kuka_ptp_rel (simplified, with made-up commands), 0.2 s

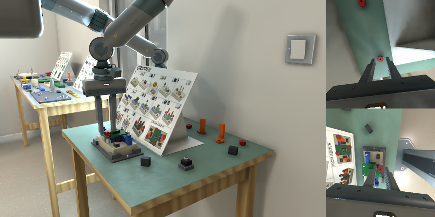R joints 94 -7 -145 132 -132 49 -111, 298 -34 88, 0 0 -100, -100 9 0, 30. L joints 75 27 -110 72 -96 61 -45, 669 207 42, 0 0 -100, -100 7 0, 40. Torso joints 916. Base. Camera -1 -801 367, 55 80 -25, 83 -56 0

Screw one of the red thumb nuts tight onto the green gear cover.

R: PTP_REL {A1 -1.25, A2 1.62, A3 1.25, A4 0.15, A5 0.34, A6 2.03, A7 -2.67}
R: GRIP(20.7)
L: PTP_REL {A1 -0.05, A2 0.05, A3 0.00, A4 0.00, A5 -0.02, A6 -0.08, A7 -0.04}
